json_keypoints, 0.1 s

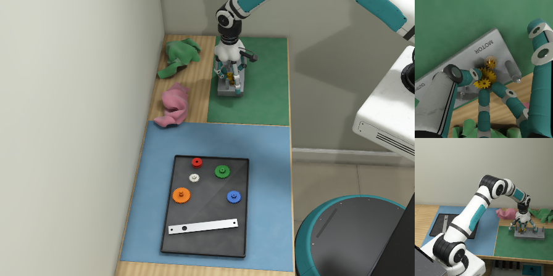R 681 42 64, 0 1 -100, 81 58 0, 23, tips 0 -19 147, 90 -29 145, 12 17 147, -11 16 147, -89 -29 145. Camera -72 1106 1307, 40 -49 -78, -80 -60 -3
{"arm": {"points": [681.3, 41.5, 183.8, 663.6, 29.7, 63.7, 698.4, 54.7, 63.8], "thumb": [0.0, -18.8, 147.2], "index": [89.9, -29.0, 144.7], "middle": [11.9, 16.6, 147.4], "ring": [-10.9, 15.6, 146.9], "little": [-89.3, -29.0, 145.2]}}

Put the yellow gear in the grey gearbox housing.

{"arm": {"points": [681.3, 41.4, 182.3, 669.7, 34.0, 62.3, 692.3, 50.2, 62.4], "thumb": [0.0, -7.3, 141.5], "index": [89.9, -28.9, 144.7], "middle": [5.8, 7.4, 142.3], "ring": [-6.0, 8.1, 142.4], "little": [-89.2, -29.1, 145.2]}}
